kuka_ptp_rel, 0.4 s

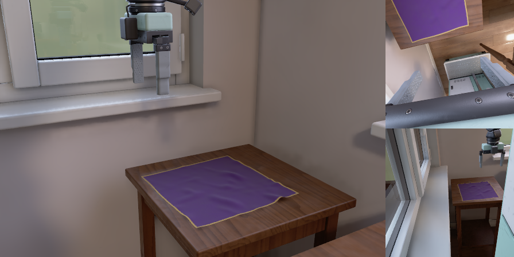R joints -17 29 16 101 -10 52 38, 655 127 271, 0 0 -100, 0 -100 0, 110. Torso joints 637. Camera 411 -506 398, 44 84 -31, 88 -47 0

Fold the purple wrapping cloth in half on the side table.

PTP_REL {A1 -1.72, A2 3.74, A3 -0.29, A4 -3.02, A5 -0.99, A6 -0.54, A7 0.69}
GRIP(70.0)
